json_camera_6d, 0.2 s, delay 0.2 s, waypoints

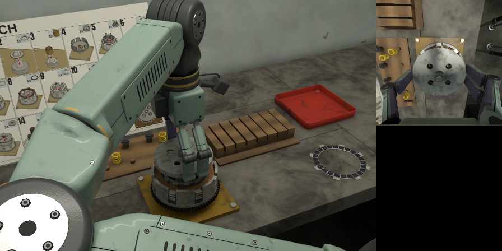R -10 53 689, 3 82 57, 38 51 -77, 107. Base. Camera 538, -3 -82 -57
{"arm": {"position": [-0.010, 0.053, 0.689], "rotation": [0.926, -0.237, 0.295, 0.377, 0.515, -0.770], "gripper": 0.107}, "base": [0.000, 0.000, 0.000]}

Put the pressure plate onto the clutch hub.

{"arm": {"position": [-0.008, 0.054, 0.688], "rotation": [0.923, -0.240, 0.300, 0.383, 0.514, -0.768], "gripper": 0.100}, "base": [0.000, 0.000, 0.000]}
